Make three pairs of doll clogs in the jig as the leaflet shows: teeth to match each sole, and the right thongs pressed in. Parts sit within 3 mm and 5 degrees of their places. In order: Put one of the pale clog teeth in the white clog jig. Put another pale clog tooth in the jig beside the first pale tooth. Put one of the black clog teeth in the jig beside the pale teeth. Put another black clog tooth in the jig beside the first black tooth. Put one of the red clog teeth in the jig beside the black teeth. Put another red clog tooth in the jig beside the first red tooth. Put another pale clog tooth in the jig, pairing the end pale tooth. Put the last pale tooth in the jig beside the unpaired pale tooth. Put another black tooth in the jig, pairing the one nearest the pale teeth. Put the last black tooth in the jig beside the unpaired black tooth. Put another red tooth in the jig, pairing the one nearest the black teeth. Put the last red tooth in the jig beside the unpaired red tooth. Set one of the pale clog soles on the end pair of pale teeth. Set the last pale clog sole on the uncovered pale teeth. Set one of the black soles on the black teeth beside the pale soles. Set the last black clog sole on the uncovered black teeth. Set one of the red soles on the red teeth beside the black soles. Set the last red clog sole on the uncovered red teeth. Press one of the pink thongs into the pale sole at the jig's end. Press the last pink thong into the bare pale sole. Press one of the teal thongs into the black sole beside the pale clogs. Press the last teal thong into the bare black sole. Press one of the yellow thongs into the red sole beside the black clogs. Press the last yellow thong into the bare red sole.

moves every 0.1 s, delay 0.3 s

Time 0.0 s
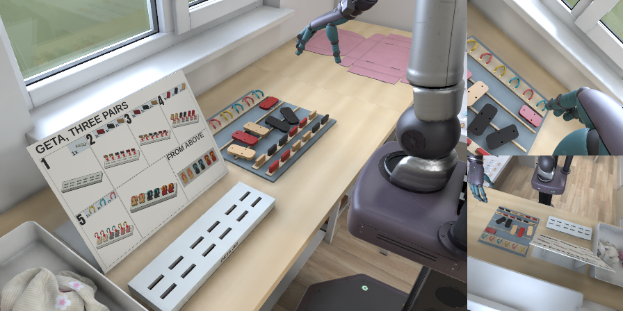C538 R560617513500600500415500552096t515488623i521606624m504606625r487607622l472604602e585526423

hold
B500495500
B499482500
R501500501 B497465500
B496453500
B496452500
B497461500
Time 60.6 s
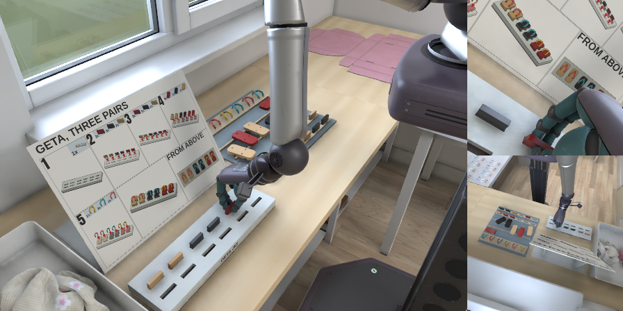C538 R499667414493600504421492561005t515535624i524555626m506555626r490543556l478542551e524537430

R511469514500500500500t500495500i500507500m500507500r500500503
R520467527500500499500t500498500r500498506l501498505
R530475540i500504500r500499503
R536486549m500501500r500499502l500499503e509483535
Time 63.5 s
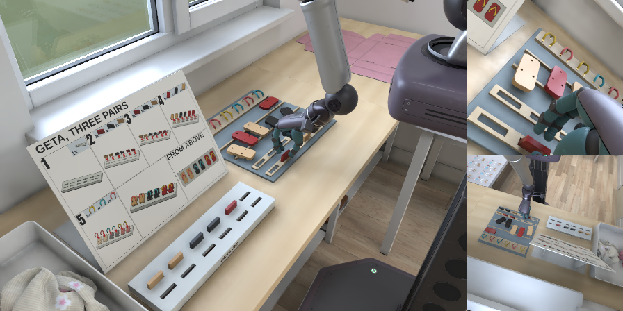C538 R537669468496600503421495561019t515529624i524564626m506564626r490540566l478539559e536539473

hold
Rt500505500i499494500m500494500
Rt500505500i499494500m500494500
Rt500505500i500494500m500494500
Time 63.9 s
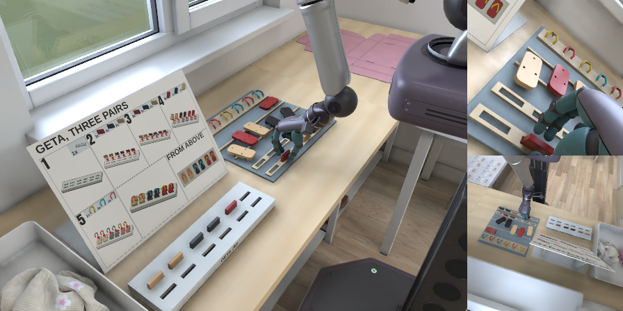C538 R537670468496600503420495560015t515531625i524561626m506561626r490540566l478539559e536539473

Rt500503500i500494500m500494500
Rt500504499i500497499m500498499
Rt501509497i499496498m499497498r500500498l501500499
Rt501514495i498495497m499496496r500500497l501500497
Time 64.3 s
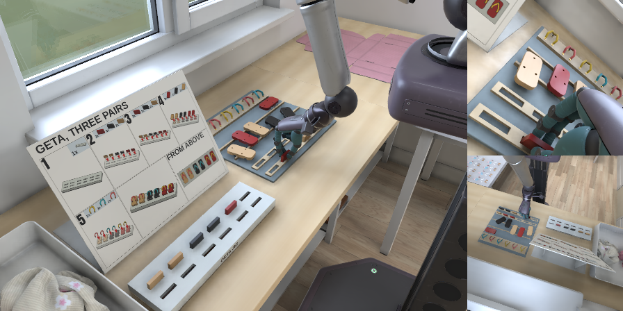C538 R537670468496600503420495560005t515535625i524556626m506556626r490540566l478539559e536539473

hold
Rt501514496i498493498m500493497r500500497
Rt502513496i499492497r500500497l501500498
Rl501501498
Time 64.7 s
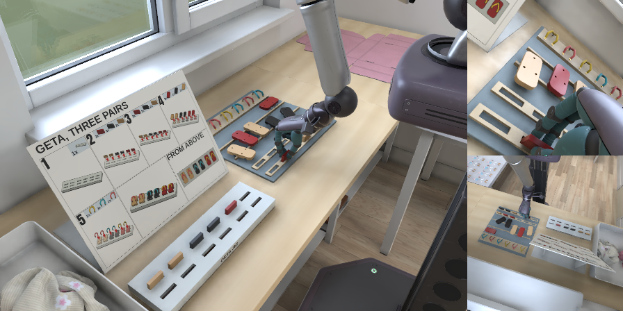C538 R537670468496600503420495560003t515536625i524555626m506555626r490540564l479539558e536540473

Rr500500497l500501498
Rr500500497l500500498
hold
Rr500501497l500501498
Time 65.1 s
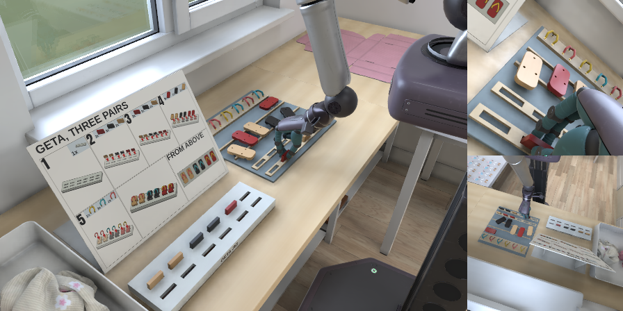C538 R537670468496600503420495560003t515536625i524554626m507555626r490540561l479539555e536540473

R501494500
R500483500
R497470495500500501500r500501499l500501499
R491460486500500503500
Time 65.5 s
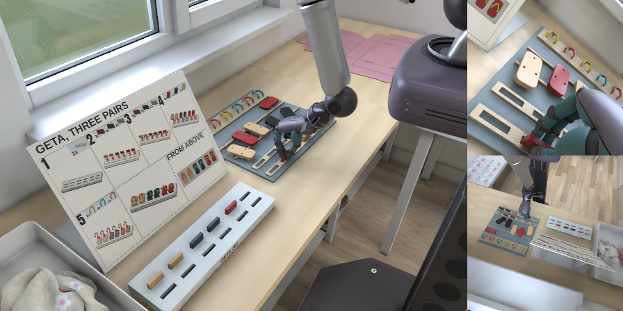C538 R537670468496600503420495560003t515536625i525554626m507555626r490540559l479540553e536539473

R482463472500499505500
R474474459500499506500r499501499l500500499e492482475
R467488450500499506500
R464496446500500506500
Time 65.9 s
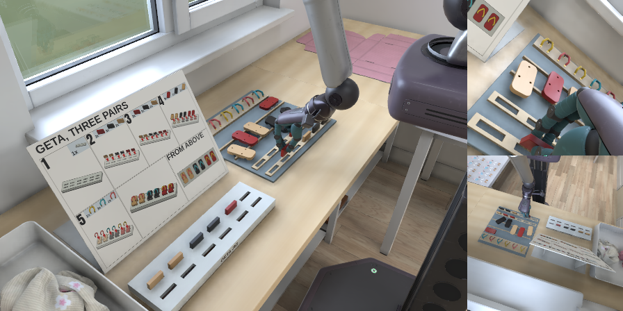C538 R535660465494600503420493560003t515536625i525554626m507555626r490541557l478542551e537528469

R464499444500499506500
R464500443499499506500
R466501446499499506500
R468502451499499506500
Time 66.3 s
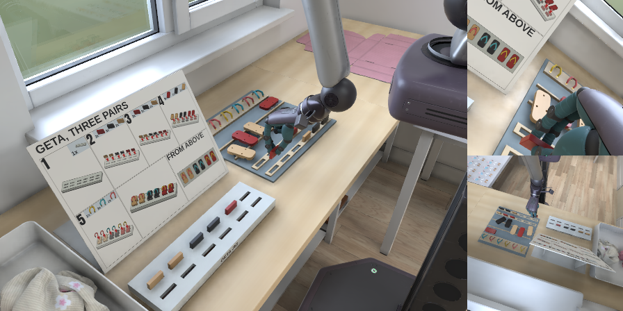C538 R524656450488599503420488559003t515536625i525554626m507555626r490542556l478542551e532528458

R475505459500500505500
R482510470500500505500
R489515481
R494519490
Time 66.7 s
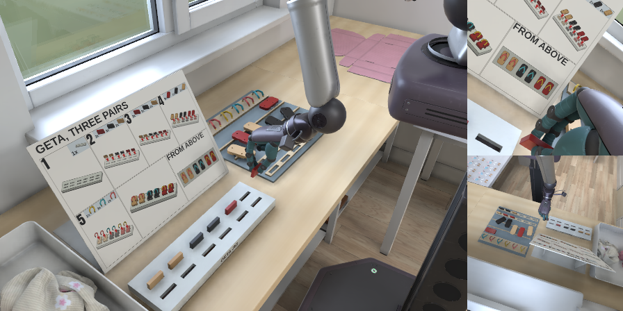C538 R512657432481598502421483559003t515536625i525554626m507555626r490542556l478542551e527532447

R497517496500499502500
hold
hold
hold
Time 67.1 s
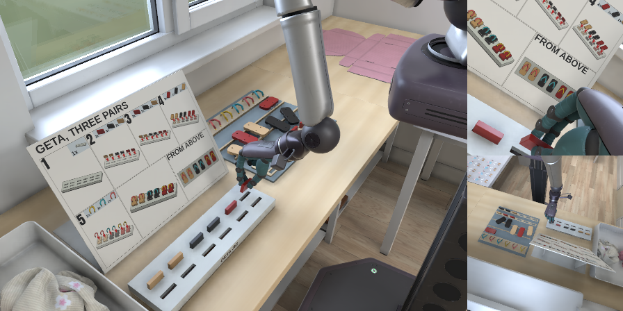C538 R508661426478598503421481559003t515536625i525554626m507555626r490542556l478542551e525537443

hold
R502502500500503499500
R502504499500505499500t503513495r500501500
R502505499
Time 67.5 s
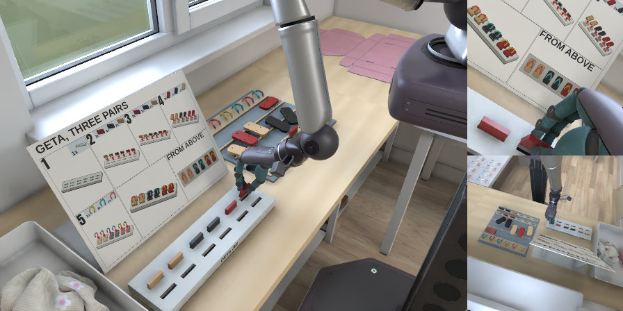C538 R508663425477597503421480558003t515536625i525554626m507555626r490542556l478542551e524540442

R502504500
R503503500
R504502500
R505501500
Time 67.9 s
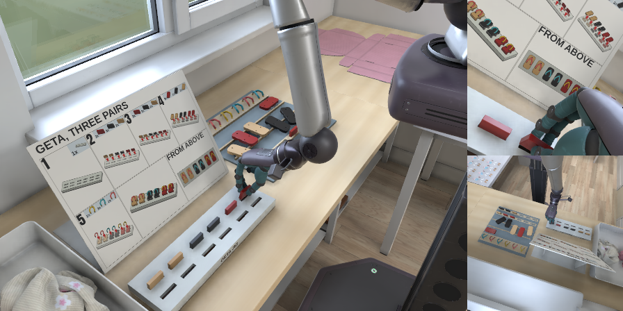C538 R508665425478597504423480561003t516536624i525554626m507554626r490543556l478542551e524542442

R506500501
R504500502499500497500
R502501503498500494500
R499501503497500491500
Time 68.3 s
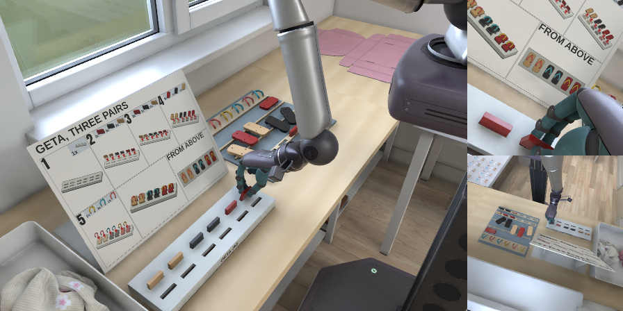C538 R509666425478597504424480561003t516536624i525554625m507555626r490543556l478542551e524543442

R498501502497500490500
R496502501499500489500
R496503500501500488500
R496503499502500490500
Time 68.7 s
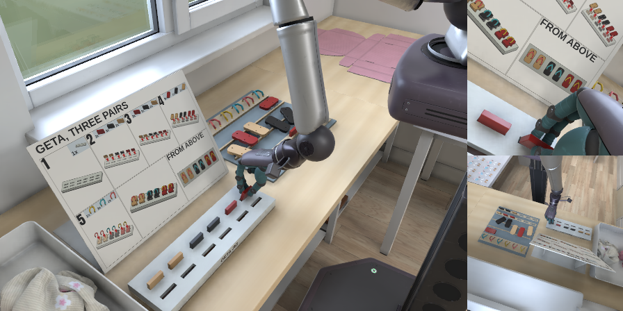C538 R509666426485599501422487562003t516536624i525554626m507555626r490543556l478542551e525539444

R497502498502500492500
hold
R500500498
hold
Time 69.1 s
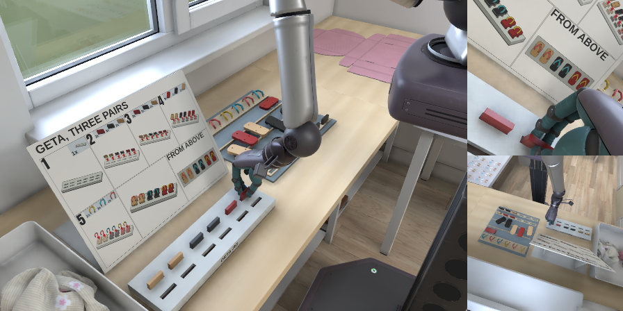C538 R508667426496600503421495562003t516536624i525554626m507555626r490543556l478542551e525536443

hold
R501499500t502510497i498494498m499495497
Rt501503499i499498499m500498499
Rt500499500i500501500m500501500
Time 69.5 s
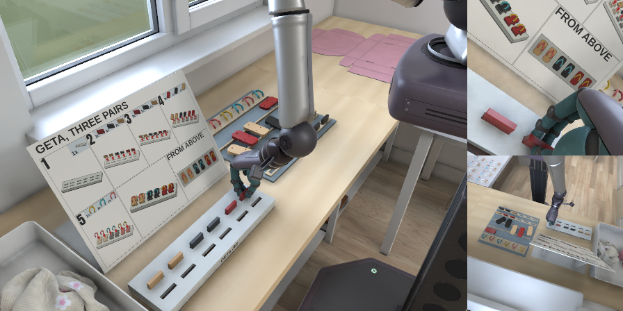C538 R507667425499600503421497562003t516536624i525554626m507555626r490543556l478542551e525536442

R501497501t500497500i500503500m500503500
R502488501t500495500i500505500m500505500
R505477505t500499500r500499502l500499501
R513469516t500495500i500507500m500507500r500498503e511470515
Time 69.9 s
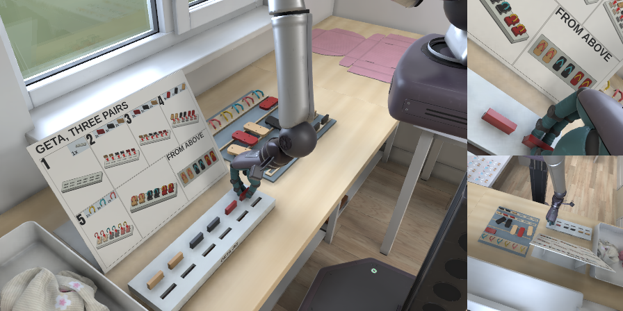C538 R507667425499600503421497562006t515534624i525555626m507556626r490543556l478542551e525536442

R522468531t500498500r500498506l501498505e516468526
R532477545500500501500r500500504l501499503e517476536
R539487553i499501500r500500503l501499506e517487540
R542495555r500500502e517496543
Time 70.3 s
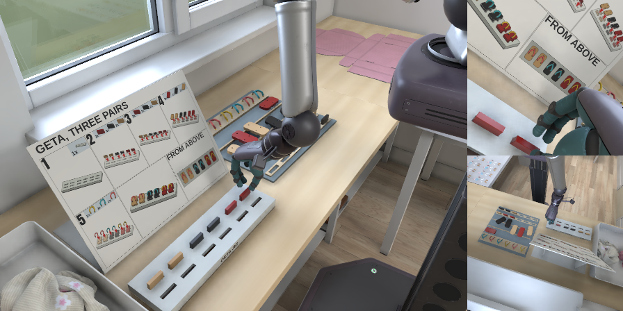C538 R510659429499600503421497562018t515530624i524562625m507563626r490541559l478540552e528527446

R543499556r500500502
R543499556500499501500r500500502l500500502
R543499556r500500502
R543499556r500500502
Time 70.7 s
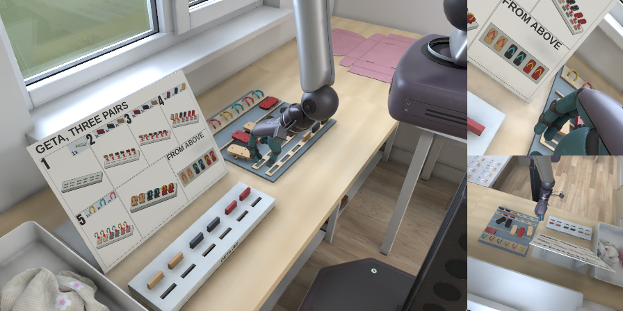C538 R521656445498600503421496561019t515529624i524564626m507564626r490541563l479539558e532524456

R543499557
R543500557r500499501
R543500558
R541501555500500501500
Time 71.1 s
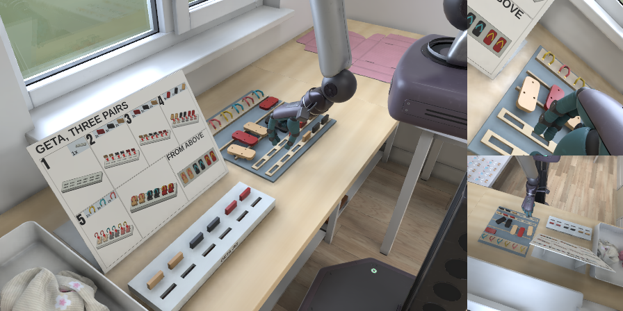C538 R536656465497600503420496560019t515529624i523563625m507564626r490541565l478539559e542524475

R539504552
R532510540
R524516529
R514521516
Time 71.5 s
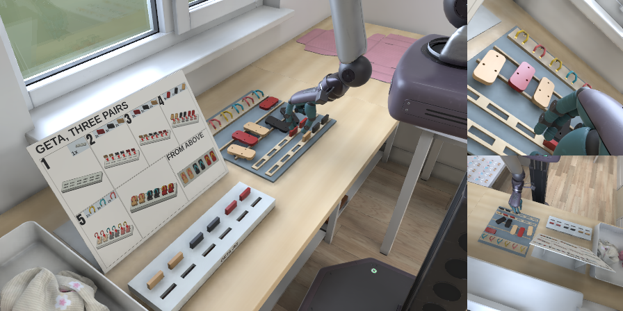C538 R548656482496600503421495561019t515529624i523563625m507564626r490540566l478539559e551524485

R507523508
R503517503
hold
R501503500
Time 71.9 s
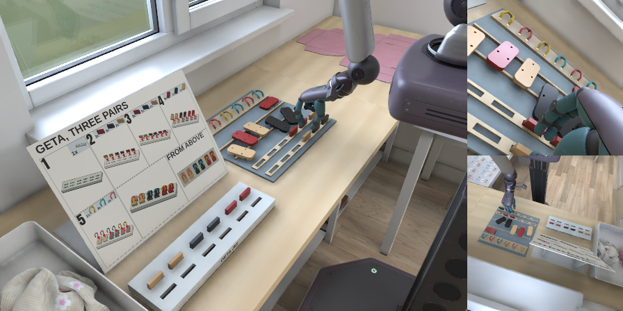C538 R555662491496600503421495561019t515529624i523563625m507564626r490540566l478539559e559530495

hold
hold
hold
hold
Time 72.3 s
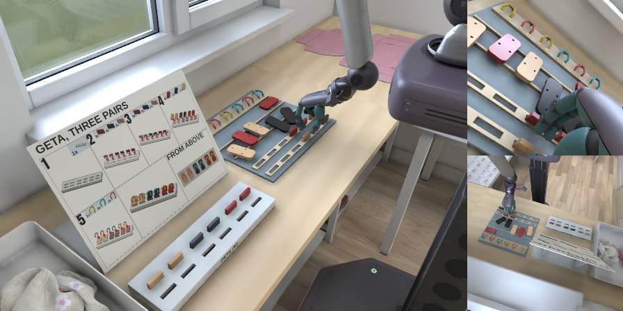C538 R555665492496600503421495561019t515529624i523563625m507564626r490540566l478539559e559533496

hold
R500499499
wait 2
R501505498
R501511498
R501514498
R500513499
R501509499
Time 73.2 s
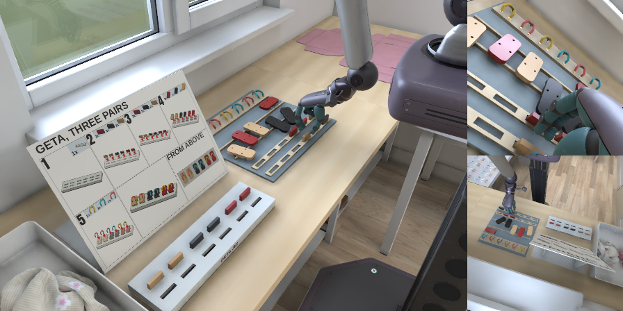C538 R555665492496600503421495561019t515529624i523563625m507564626r490540566l478539559e559533495

hold
hold
Rt500505500i500495500m500494500
hold
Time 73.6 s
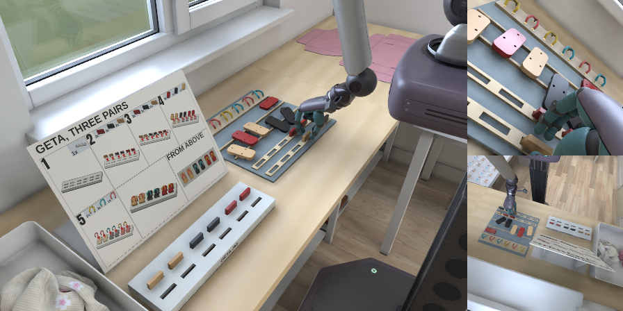C538 R555670491496600503421495561019t515529624i523563625m507564626r490540566l478539559e558538496

Rt500505500i500494500m500494500
Rt499505500i500494500m500494500
Rt499505500i500494500m500494500
Rt500505500i500494500m500494500
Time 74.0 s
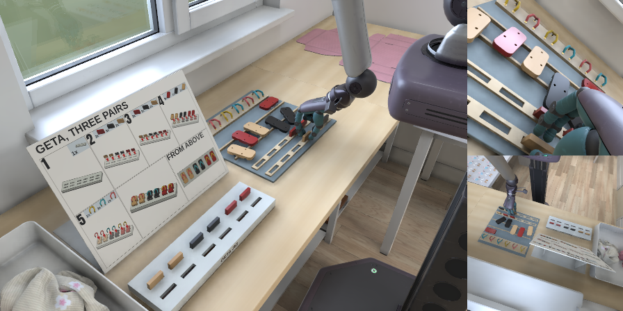C538 R555670491496600503421495561013t516533625i524560626m507560626r490540566l478539559e558538496

Rt500503499i500498499m500498499
Rt501508497i499497498m499497497r500501499l501500499
Rt501513495i498495497m499495496r500500497l501500497
hold
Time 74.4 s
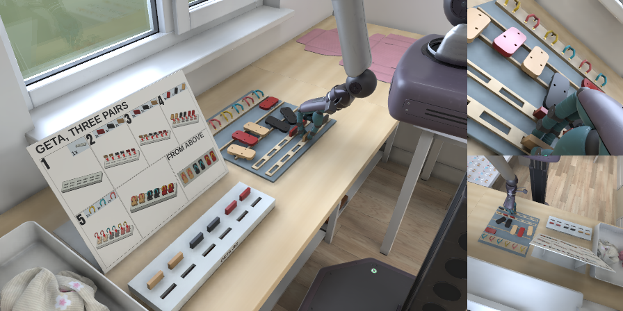C538 R555670491496600503421495561005t515535625i524555627m507555627r490540566l478539559e558538496

Rt501512496i499494498m500494498r500500497
Ri499493498r500500497l501501498
Rl501501498
Rm499494497r500500497l500501498
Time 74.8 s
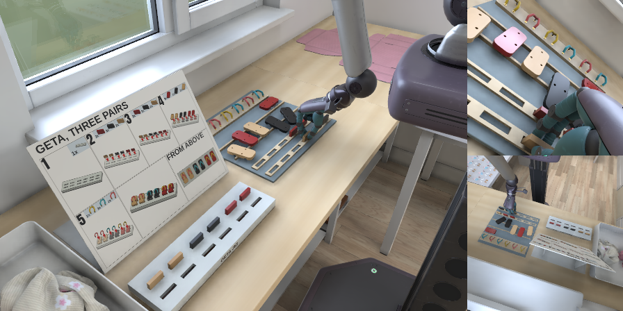C538 R555670491496600503421495561003t515537624i523555626m506555625r490540563l479539557e558538496

hold
Rr500501497l500500498
hold
R500493500r500501498l500501498
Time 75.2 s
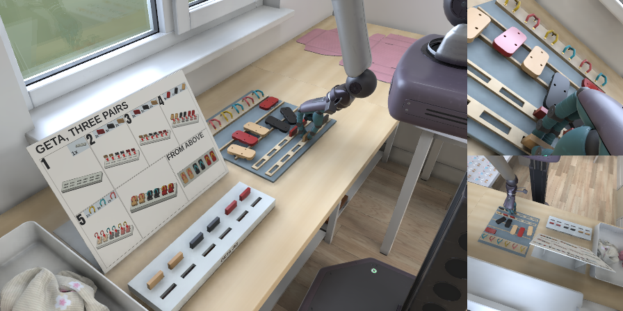C538 R555670491496600503421495561003t515537624i524555626m507555626r490540561l479540555e558538496

R500481499
R496468492500500502500
R488460480500500504500r500501499l500501499
R478464464500500505500
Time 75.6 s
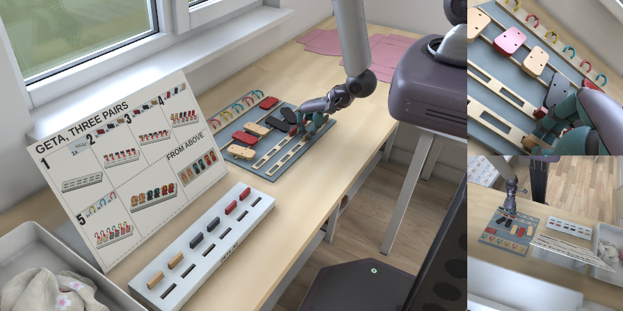C538 R555670491496600503421495561003t515537624i524555626m506555626r490541558l479540552e558538496

R469476451
R464489442500500503500r499501499
R461497438500500503500
R460500437e463514465
